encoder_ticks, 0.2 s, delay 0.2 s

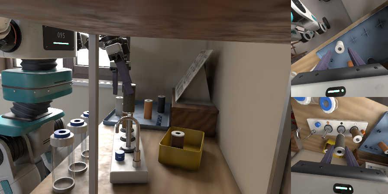R joints 117 28 -106 113 90 -71 71, 470 -59 235, 36 9 -93, -25 97 0, 43. L joints 101 84 -102 138 -90 88 -144, 292 316 143, 0 -1 -100, 30 95 -1, 70. Torso joints 379. Base. Camera 707 -806 381, -23 95 -21, 97 24 5
3374,2369,847,3335,3068,1241,2852,43,3197,3008,891,3623,1028,3055,415,70,379,0,0,2048

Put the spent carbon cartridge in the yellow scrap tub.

3391,2363,878,3283,3111,1208,2801,38,3197,3008,891,3623,1028,3055,415,70,378,0,0,2048
